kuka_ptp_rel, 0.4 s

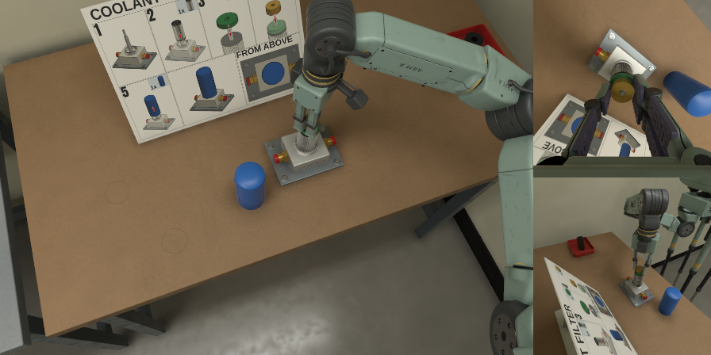R joints 14 107 -71 86 -73 109 -150, 670 271 157, -1 0 -100, -74 68 1, 30. Torso joints 605. Base. Camera 260 433 883, 38 -7 -92, -16 -99 1

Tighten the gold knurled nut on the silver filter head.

PTP_REL {A1 1.29, A2 4.40, A3 -4.53, A4 0.12, A5 4.32, A6 -4.35, A7 42.82}
GRIP(0.8)
